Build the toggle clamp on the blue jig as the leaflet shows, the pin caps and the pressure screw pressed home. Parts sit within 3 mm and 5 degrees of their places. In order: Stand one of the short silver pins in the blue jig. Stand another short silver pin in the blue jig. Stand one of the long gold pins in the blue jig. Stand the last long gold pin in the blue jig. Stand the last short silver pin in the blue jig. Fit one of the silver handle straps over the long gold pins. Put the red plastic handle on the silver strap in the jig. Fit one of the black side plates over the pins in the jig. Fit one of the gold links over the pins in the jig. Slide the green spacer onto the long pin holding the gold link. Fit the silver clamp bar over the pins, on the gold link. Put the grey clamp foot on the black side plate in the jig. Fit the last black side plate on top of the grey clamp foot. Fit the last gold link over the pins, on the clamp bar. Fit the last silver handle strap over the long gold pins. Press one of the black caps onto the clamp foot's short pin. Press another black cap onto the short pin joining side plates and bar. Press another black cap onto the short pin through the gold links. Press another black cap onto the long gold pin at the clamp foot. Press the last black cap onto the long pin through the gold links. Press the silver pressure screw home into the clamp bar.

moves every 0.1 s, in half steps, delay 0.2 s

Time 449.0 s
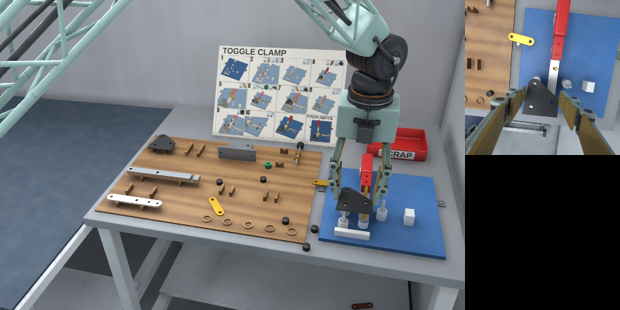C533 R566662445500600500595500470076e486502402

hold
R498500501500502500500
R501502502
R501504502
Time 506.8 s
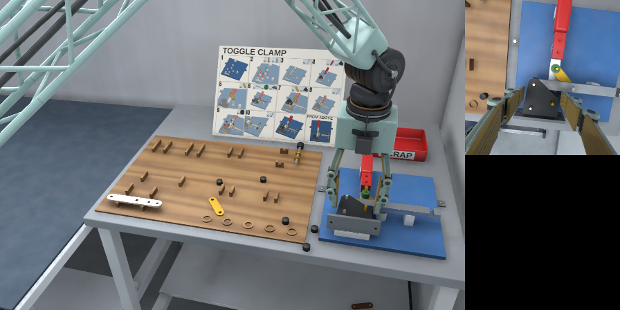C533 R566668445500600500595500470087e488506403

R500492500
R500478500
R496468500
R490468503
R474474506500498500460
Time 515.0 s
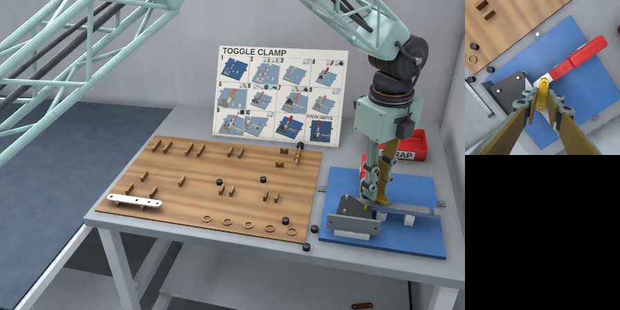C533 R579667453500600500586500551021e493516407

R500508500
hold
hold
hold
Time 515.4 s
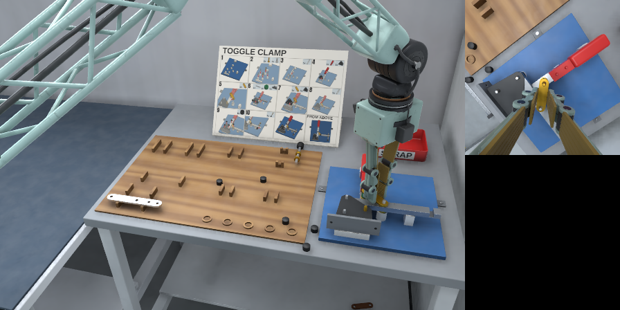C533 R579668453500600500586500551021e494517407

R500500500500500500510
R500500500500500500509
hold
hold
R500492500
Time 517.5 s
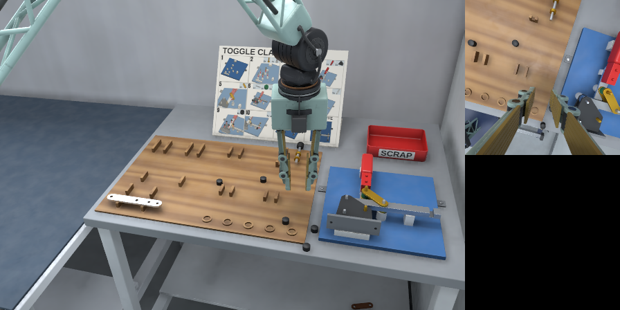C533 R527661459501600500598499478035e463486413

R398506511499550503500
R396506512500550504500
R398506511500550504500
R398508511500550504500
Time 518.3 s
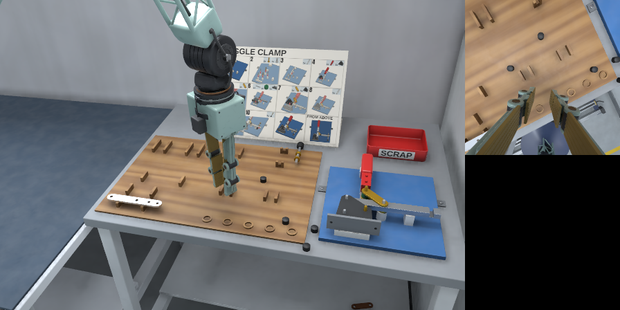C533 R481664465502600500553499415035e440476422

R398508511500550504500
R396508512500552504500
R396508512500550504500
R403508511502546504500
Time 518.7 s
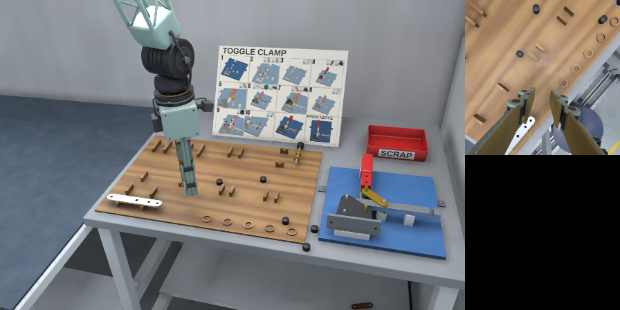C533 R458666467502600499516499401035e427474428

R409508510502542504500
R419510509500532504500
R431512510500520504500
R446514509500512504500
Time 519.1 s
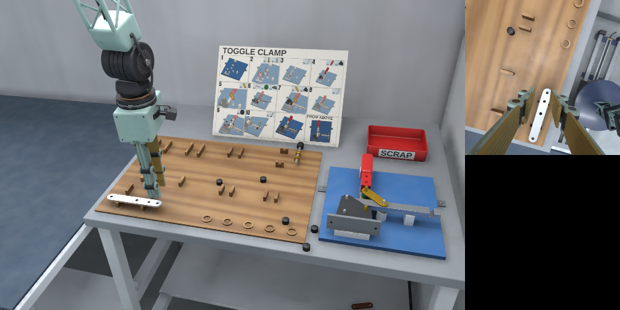C533 R437668470502600500481500402035e415473434

R458514505500506504500
R472514503
R484514504
R495510503501500502500
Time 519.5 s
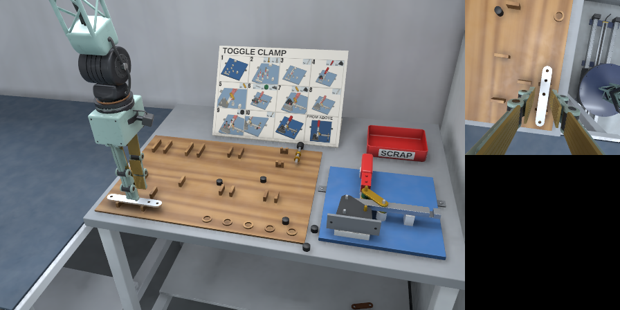C533 R426671471501600499472500404035e410474438

hold
hold
R500500500501500502500
hold
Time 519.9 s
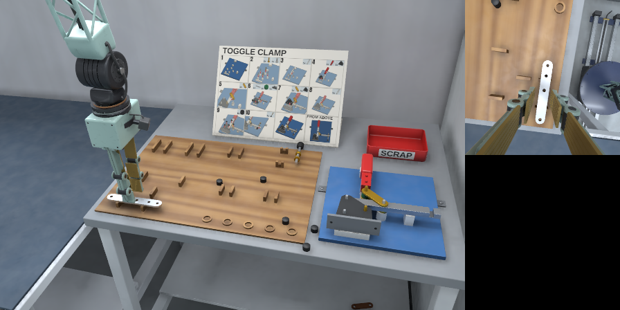C533 R424672472500600500472500404035e410475439

hold
hold
R499510498
R498518496
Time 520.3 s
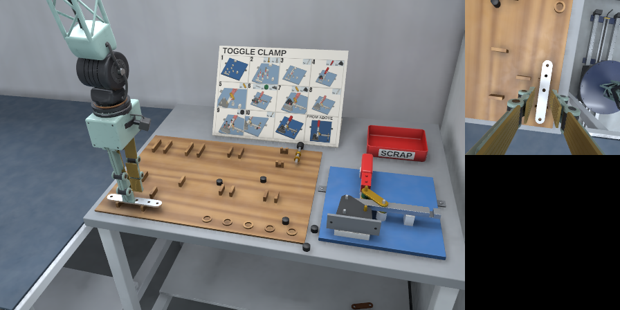C533 R424673472500600500472500404035e411475439

R499518498
R499512498
R500508500
hold
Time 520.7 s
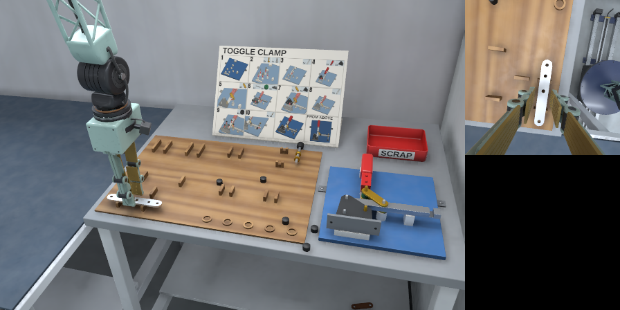C533 R424676471500600500472500404035e412478441

hold
R500500500500500500464
hold
hold
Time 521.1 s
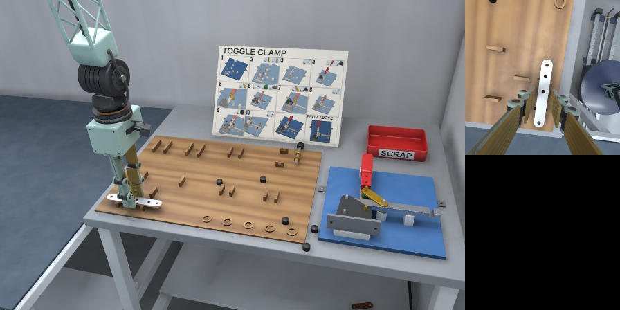C533 R424676471500600500472500404035e412478442

hold
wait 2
R502498499
R506488499
R515476499
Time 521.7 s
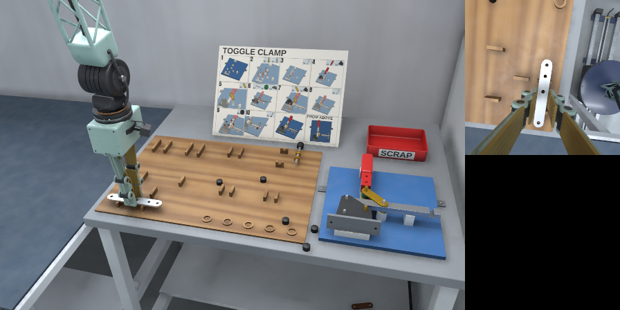C533 R424676471500600500472500404023e412478442

R538470496500496500500
R563472496500492500500
R586478493500484500500
R600484490499476498500
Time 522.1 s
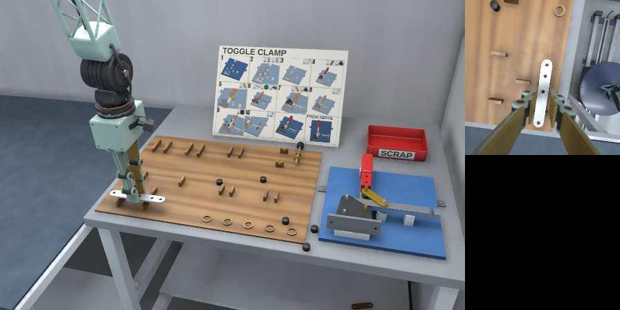C533 R430671471500600500475500403023e416475436

R607488491499470498500
R607490491500466496500
R607492491500464496500
R607490491500464496500
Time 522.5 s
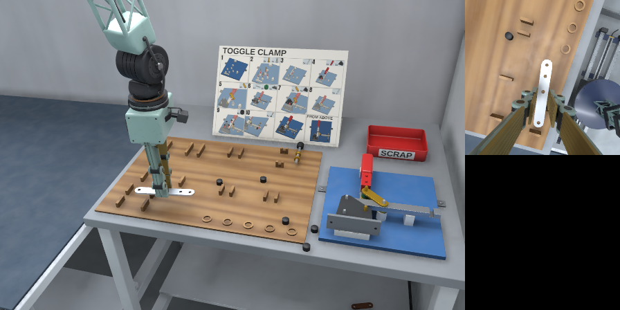C533 R452668468498600500495500400023e430475428

R609490490500464496500
R609490490500464496500
R607492491500464496500
R606492492500464496500
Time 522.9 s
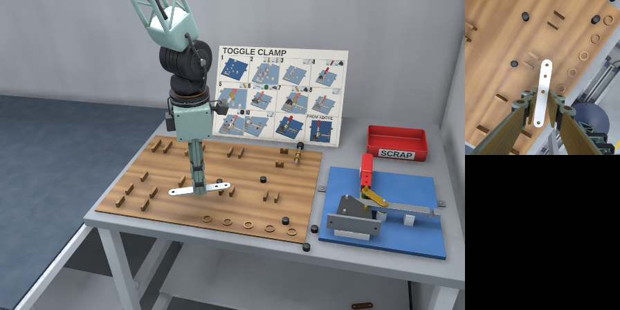C533 R476666466498600501523501403023e443478422

R607492491499464494500
R607492491499464494500
R607492491500464496500
R607492491500464496500
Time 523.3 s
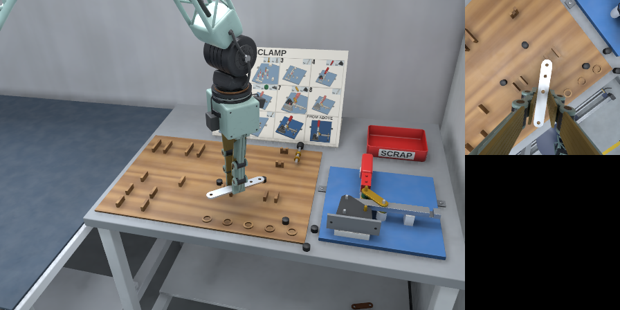C533 R500664464498600500549501413023e454483418

R608492493500464496500
R607492491500464496500
R607492491502466495500
R607492491502466495500
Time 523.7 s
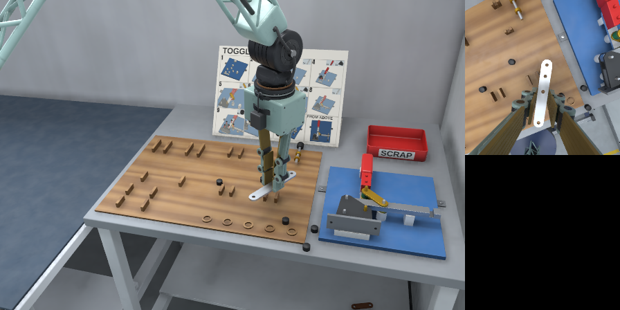C533 R524662462498600499571501430023e466489414

R608492493500464496500
R608492493500464496500
R601494492503468496500
R592496492503472496500
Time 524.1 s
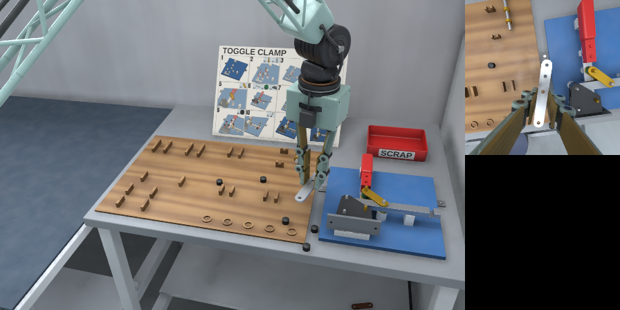C533 R547660459498600499588501452023e477498410

R580500494502480495500
R569502495500488496500
R555506497500492496500
R540510500
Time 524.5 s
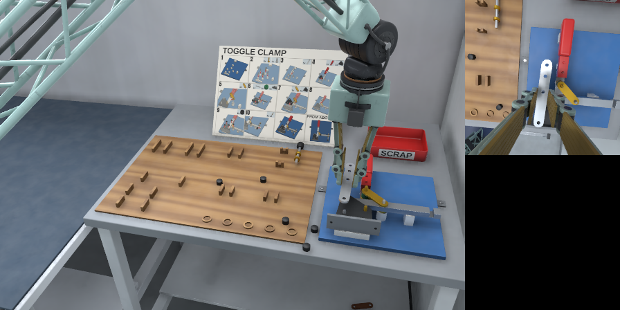C533 R567659457498600500595502470023e486508408

R524512499
R513510498
R504504498
R500502500
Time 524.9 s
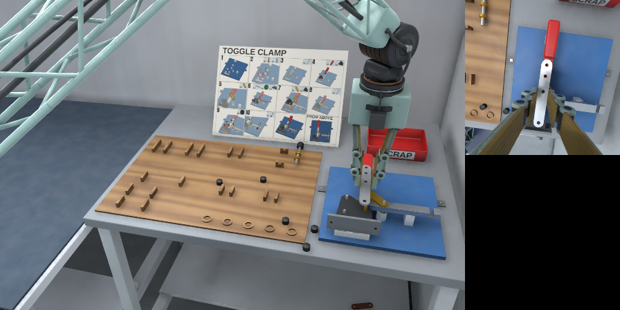C533 R575661457499600500596501472023e490512408

hold
hold
hold
R501502502500498500500
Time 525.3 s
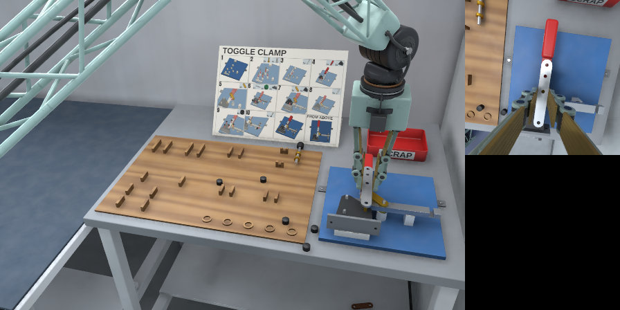C533 R575662457500600500596500472023e490512408

R499504503
R499506503
R500508500
R500510500
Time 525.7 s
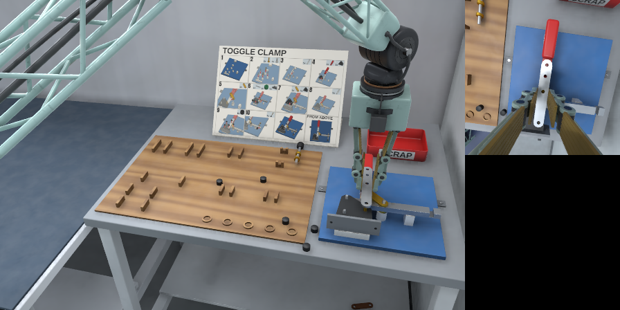C533 R575663457500600500596500473023e490513409

R500510500
R500508500
R500510500
R500510500
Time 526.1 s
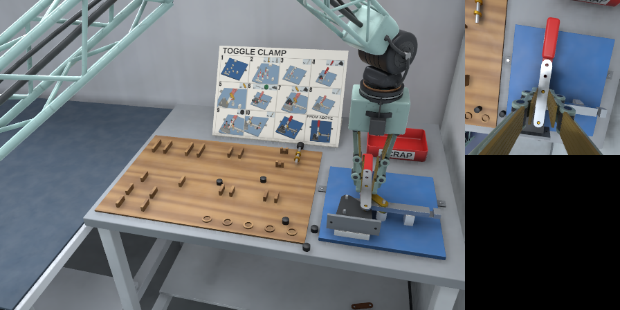C533 R575665457500600500596500473023e490514409

R500508500
hold
hold
R500500500500500500510
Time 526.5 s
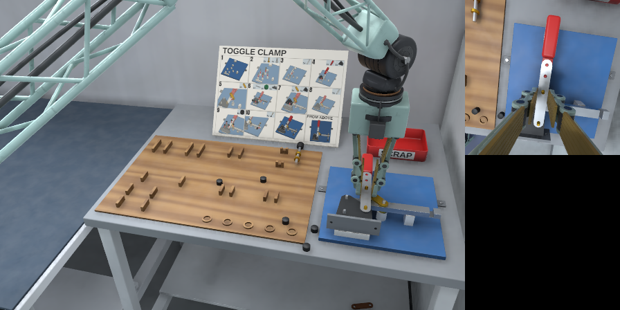C533 R575667457500600500596500473023e491515409

R500500500500500500509
hold
hold
R500498500
R500486500
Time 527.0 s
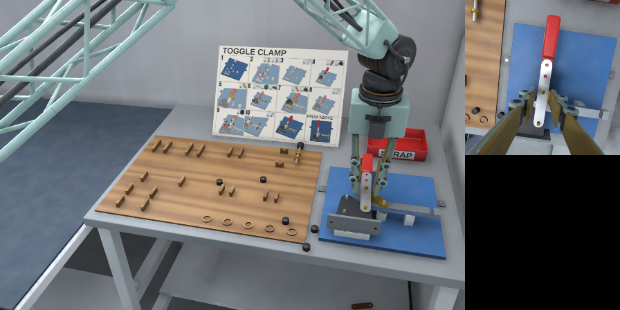C533 R575667457500600500596500473032e491515409

R499472498500500500497
R495462494
R488460490500498500500
R476464483500496500500
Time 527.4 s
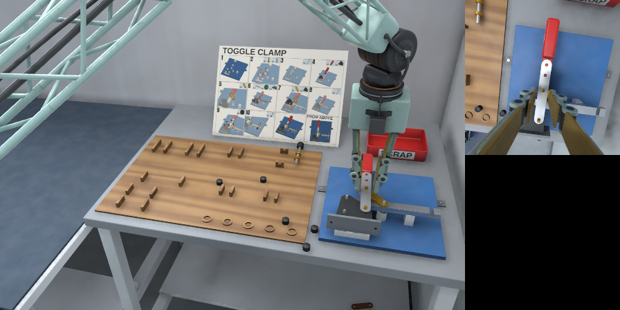C533 R574661456500600500596500473029e489511408

R464472473498492501500
R453482463499488503500
R441490453499486503500
R430498445499484503500
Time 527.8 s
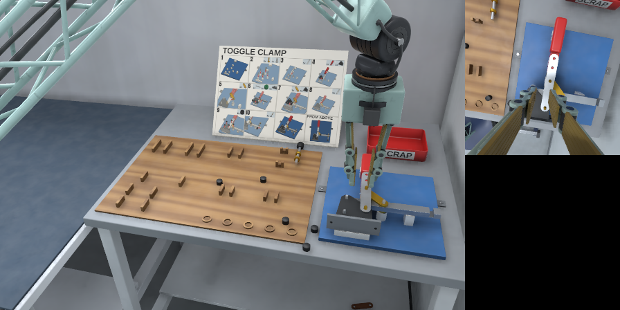C533 R567655451500600500598500479029e483501404

R424504442499480503500
R428510445499482503500
R433512451499484503500
R442518455497484504500
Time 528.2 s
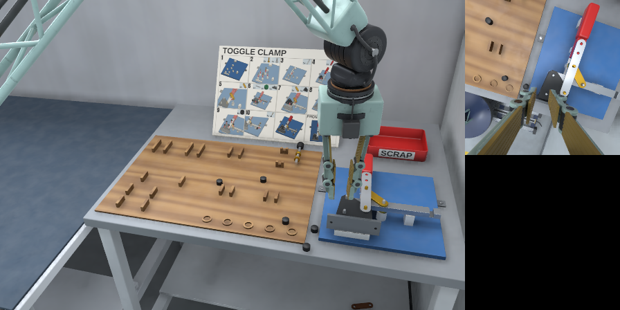C533 R551656439501600501600499492029e476489398

R449524461497486504500
R459532467497488504500
R466540472497488504500
R473546478497488504500
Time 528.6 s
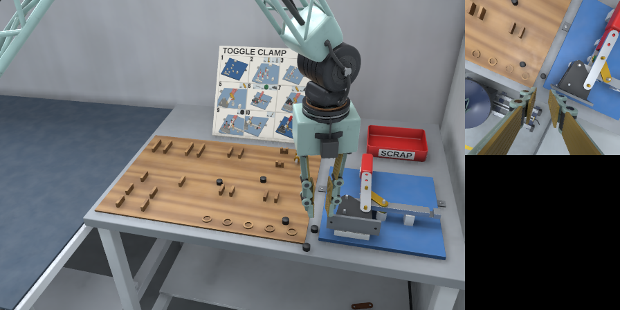C533 R539661430501600501600499503029e473485395

R479548484498490501500
R487544491498494501500
R493538495500496500500
R497528499
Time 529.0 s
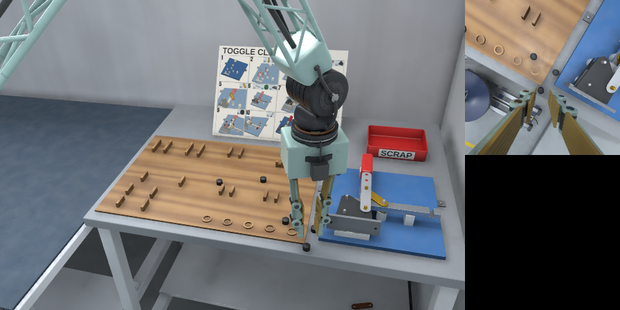C533 R534671426500600500599500511029e476489396

R499518498
hold
R500502500
hold
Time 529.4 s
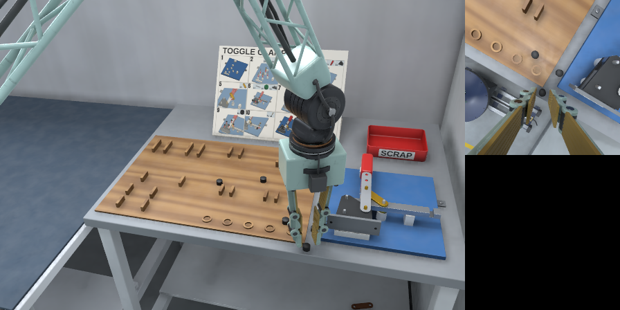C533 R534676426500600500599500512029e478491397

hold
R500508500
R500516500
R500522500
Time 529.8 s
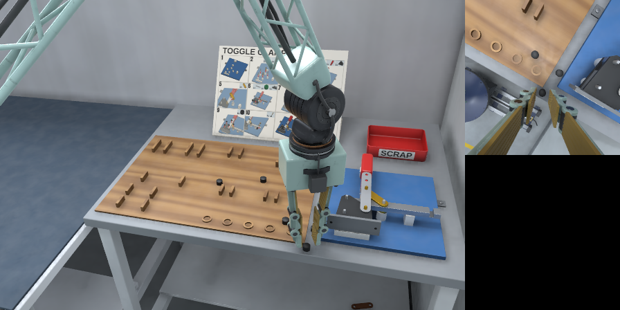C533 R534676426500600500599500512029e479492397

R500520500
R500516500
R500510500
R500504500
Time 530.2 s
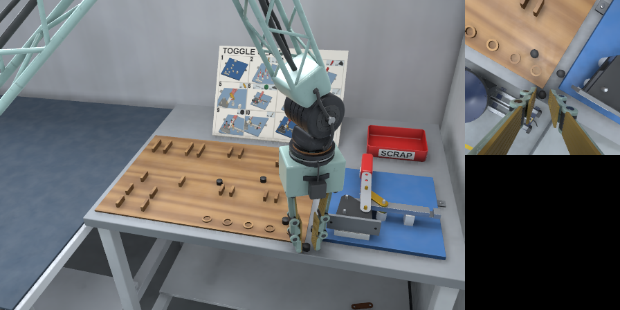C533 R534681426500600500599500512029e481495398

hold
R500500500500500500470
hold
hold
hold
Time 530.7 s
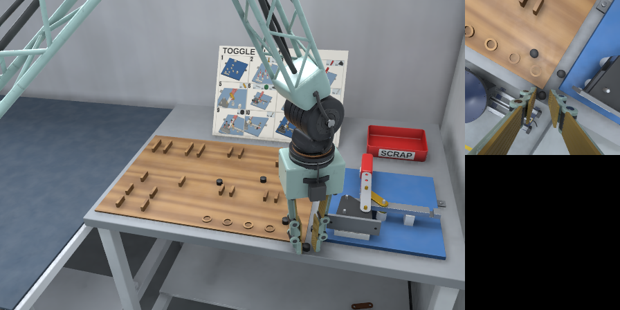C533 R534681426500600500599500512029e481495398

hold
hold
R500498500
R500486500
R500470500
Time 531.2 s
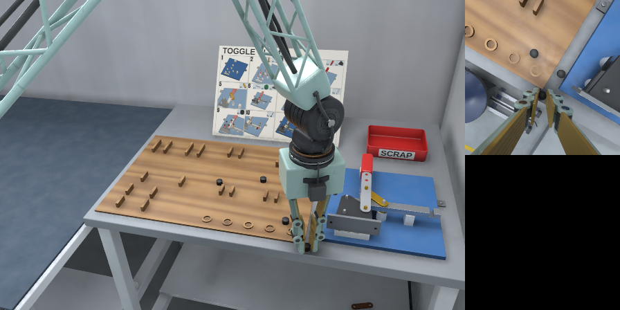C533 R534681426500600500599500512016e481495398

R504448503498504501500
R510436506498510501500
R519436511499516503500
R528444515501518502500
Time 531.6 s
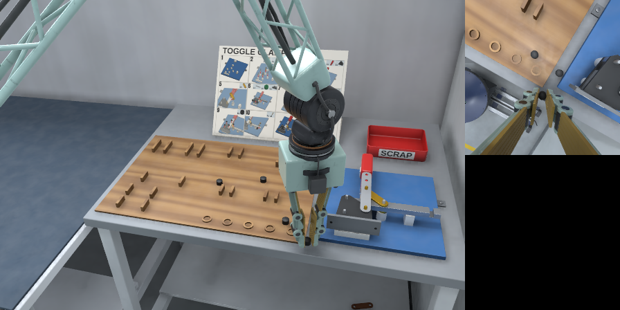C533 R535673427500600500600500509016e476489396

R540454522501520502500
R550460529500522500500
R557470534500522500500
R560476535499522498500
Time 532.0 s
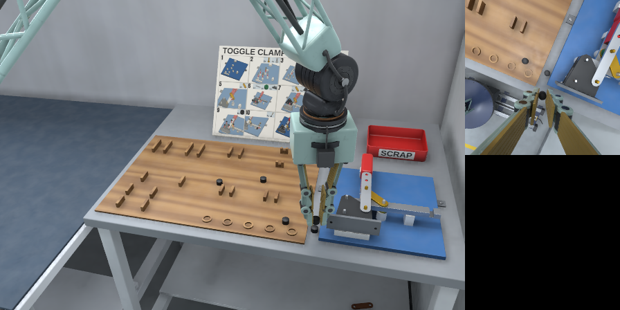C533 R542661430500600500600500495016e475487395

R555490530499520498500
R547506526501518497500
R532522520503514496500
R519530511501508497500
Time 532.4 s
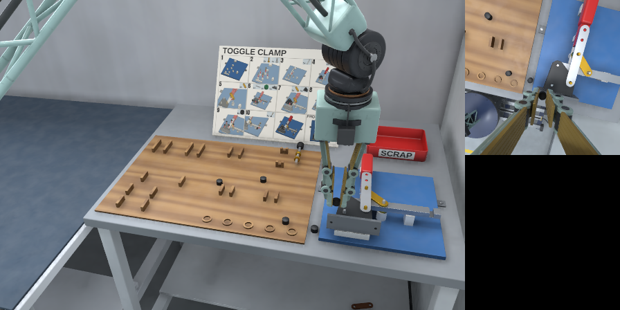C533 R554656437498600499598501478016e479493398

R510528506501504497500
R503518501
R499508498
R500504500
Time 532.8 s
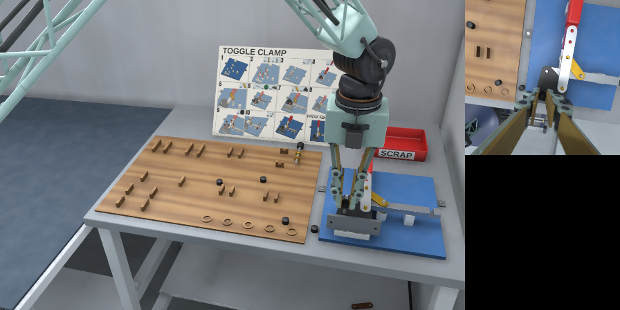C533 R558662440499600499596501473016e482497400

hold
hold
hold
R500504500
R500506500
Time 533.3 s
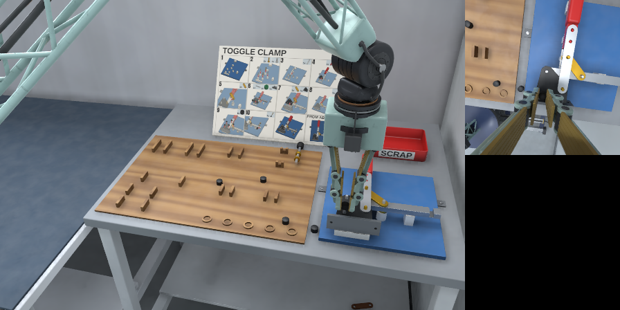C533 R558663439500600500596500473016e482497400

R500510500
R500510500
R500510500
R500508500
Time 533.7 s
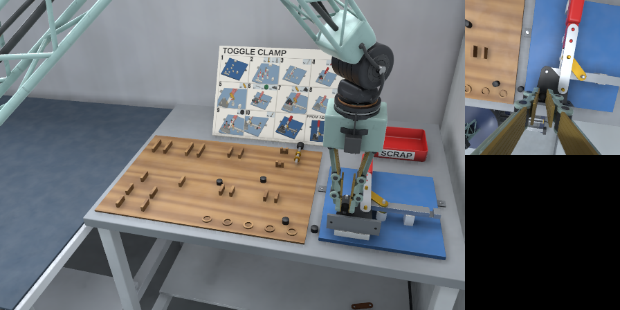C533 R558664439500600499596500473016e483498400

R500508500
R500510500
R500512500
R500516500
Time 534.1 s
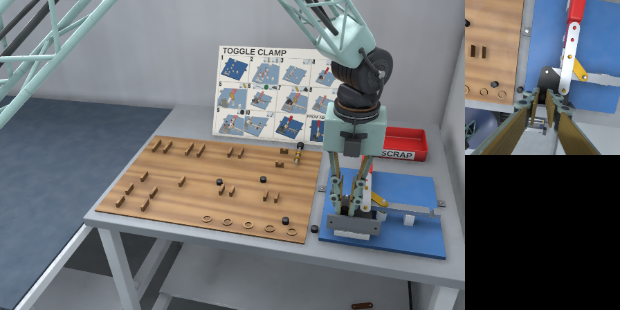C533 R558666439500600499596500473016e484499400

R500520500
R500520500
hold
R500516500
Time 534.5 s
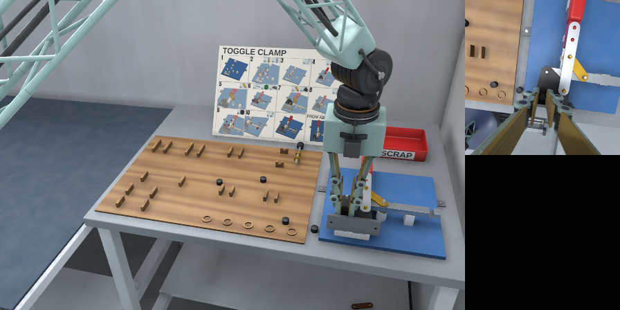C533 R558666440500600500596500473017e484499401

R500512500
R500508500
R500504500
R500500500
R500496500
R500494500
hold
